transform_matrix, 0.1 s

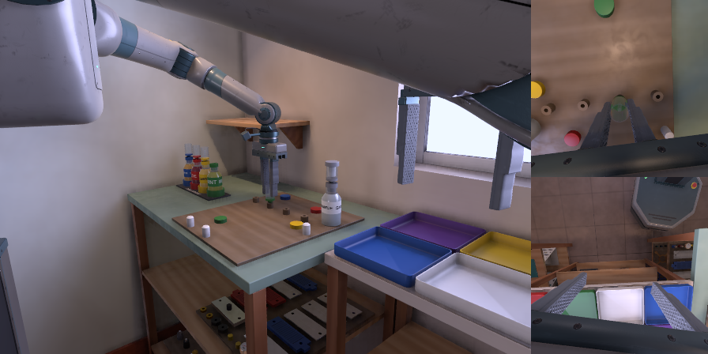R 541 -325 252, 0 0 -100, 0 100 0, 128. L 607 365 67, 0 0 -100, -21 98 0, 32. Base. Camera 133 -619 374, 41 88 -23, 90 -43 -3
right matrix: -1.000 0.000 -0.002 0.541 0.000 1.000 0.001 -0.325 0.002 0.001 -1.000 0.252; gripper: 0.128
left matrix: -0.977 -0.212 -0.002 0.607 -0.212 0.977 -0.001 0.365 0.002 -0.001 -1.000 0.067; gripper: 0.032
base: 0.000 0.000 0.000

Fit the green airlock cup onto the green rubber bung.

right matrix: -1.000 0.000 -0.001 0.541 0.000 1.000 0.001 -0.325 0.001 0.001 -1.000 0.252
left matrix: -0.977 -0.212 -0.001 0.604 -0.212 0.977 -0.002 0.370 0.001 -0.002 -1.000 0.111; gripper: 0.027
